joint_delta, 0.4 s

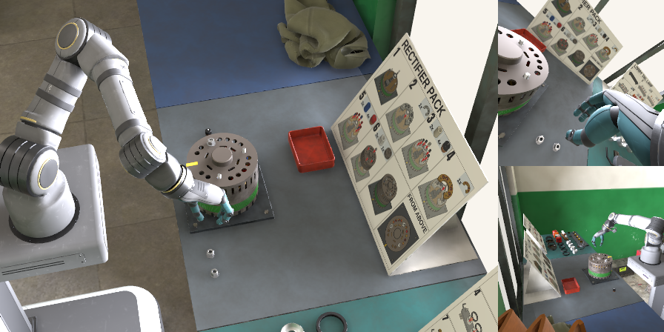R joints 125 -59 69 131 89 70 -74, 395 -159 140, 0 0 -100, 96 -26 0, 25, tips 13 20 105, 20 58 106, 5 58 106. Torso joints 495. Base. Camera 315 -1001 1279, 12 64 -76, 98 -21 -2

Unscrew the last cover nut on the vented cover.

R383396444500415456822499t500501500i500500500m500500500
